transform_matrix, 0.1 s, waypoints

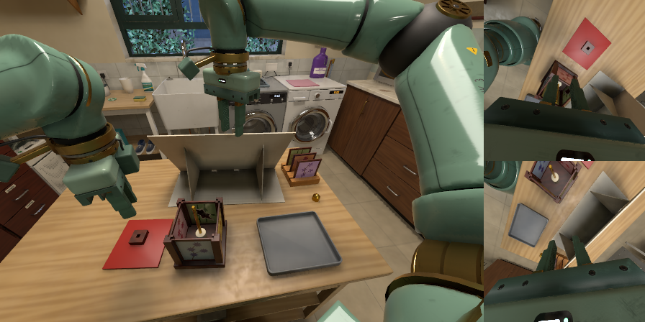R 497 -210 317, 0 1 -100, 93 37 0, 32. L 455 35 242, 0 0 -100, 99 -12 0, 24. Base. Head -31 38. Camera 176 -45 501, 68 -40 -62, -51 -86 0
right matrix: -0.369 0.929 -0.002 0.497 0.929 0.369 0.009 -0.210 0.010 0.001 -1.000 0.317; gripper: 0.032
left matrix: 0.116 0.993 -0.002 0.455 0.993 -0.116 0.004 0.035 0.004 -0.002 -1.000 0.242; gripper: 0.024
base: 0.000 0.000 0.000
head: -0.539 0.665

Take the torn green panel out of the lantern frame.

right matrix: -0.253 0.967 -0.002 0.499 0.967 0.253 0.010 -0.266 0.010 0.001 -1.000 0.330
left matrix: 0.278 0.961 0.005 0.470 0.961 -0.278 0.000 -0.015 0.001 0.005 -1.000 0.235
base: 0.000 0.000 0.001
head: -0.529 0.667
